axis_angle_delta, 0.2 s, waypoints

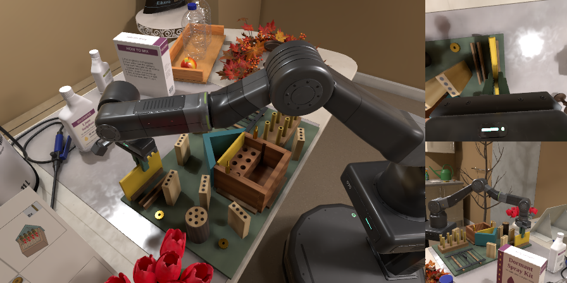R 789 -114 95, 0 0 -100, 78 -63 0, 9. Camera 610 354 671, -3 -69 -73, -100 7 -2

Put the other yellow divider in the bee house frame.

position: 0.0 0.0 6.0; rotation: 0.22 0.97 0.14 0.3; gripper: 0.0
